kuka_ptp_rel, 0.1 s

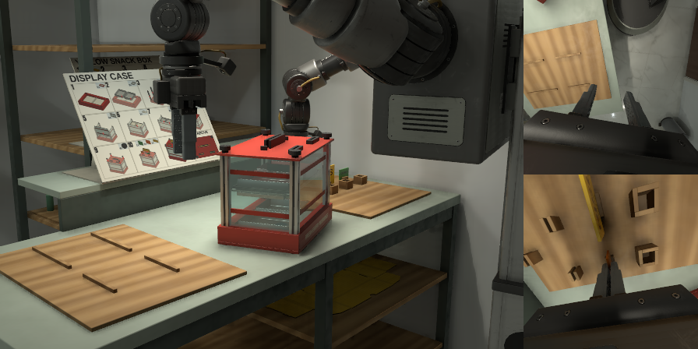R joints 91 39 -122 72 -60 10 45, 579 -416 43, 0 0 -100, -98 18 1, 3. L joints 128 49 -119 133 -74 18 -136, 401 319 275, 0 0 -100, -80 59 0, 49. Torso joints 806. Base. Camera -217 1101 454, 50 -84 -22, -86 -51 0

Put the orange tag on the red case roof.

R: PTP_REL {A1 0.70, A2 0.28, A3 0.19, A4 0.74, A5 -0.65, A6 -0.03, A7 0.25}
R: GRIP(0.3)
L: PTP_REL {A1 0.03, A2 0.04, A3 0.00, A4 0.06, A5 -0.01, A6 0.00, A7 0.02}
